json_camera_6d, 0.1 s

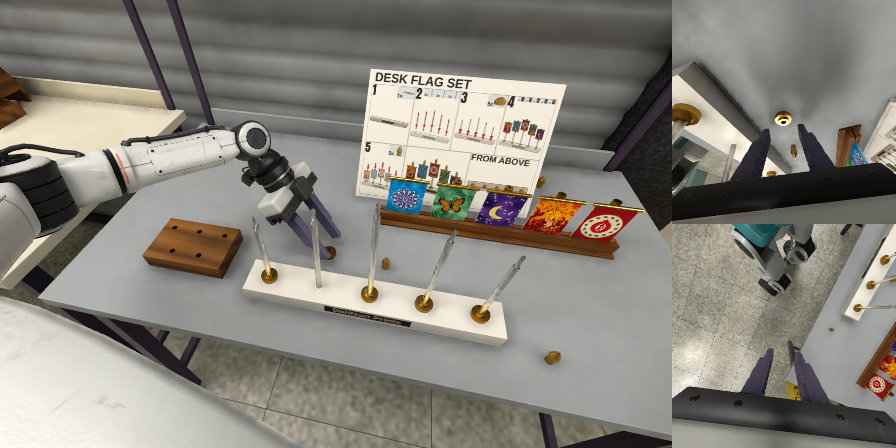R 425 167 150, 0 67 74, -8 -74 67, 38. L -15 40 664, 53 71 46, 37 -68 63, 51. Base. Head 25 48. Camera 561, 0 -67 -74
{"right": {"position": [0.425, 0.167, 0.150], "rotation": [-0.997, 0.058, -0.058, -0.082, -0.741, 0.666], "gripper": 0.038}, "left": {"position": [-0.015, 0.040, 0.664], "rotation": [-0.762, 0.159, 0.627, 0.373, -0.684, 0.627], "gripper": 0.051}, "base": [0.000, 0.000, 0.000], "head": [0.436, 0.836]}

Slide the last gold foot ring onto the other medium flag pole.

{"right": {"position": [0.425, 0.167, 0.150], "rotation": [-0.997, 0.058, -0.058, -0.082, -0.742, 0.666], "gripper": 0.038}, "left": {"position": [-0.015, 0.042, 0.668], "rotation": [-0.763, 0.158, 0.626, 0.371, -0.687, 0.625], "gripper": 0.051}, "base": [0.000, 0.000, 0.000], "head": [0.433, 0.835]}
